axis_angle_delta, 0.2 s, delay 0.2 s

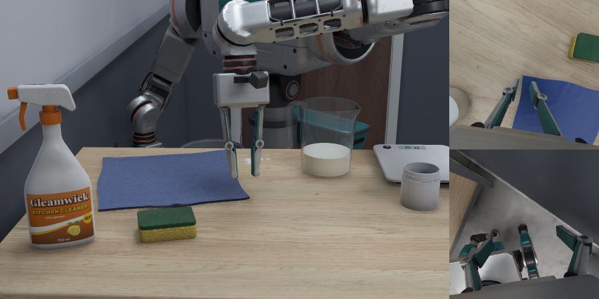R 330 -218 636, 0 0 -100, 0 -100 0, 144. L 523 417 960, 11 17 -98, 85 -52 0, 29. Camera 1301 1269 1394, -61 -72 -33, -76 65 -1

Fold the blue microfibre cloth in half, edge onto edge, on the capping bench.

right position: 0.0 0.0 0.0; gripper: 14.4
left position: 0.5 -0.3 -1.8; rotation: -0.24 -0.55 -0.80 0.1
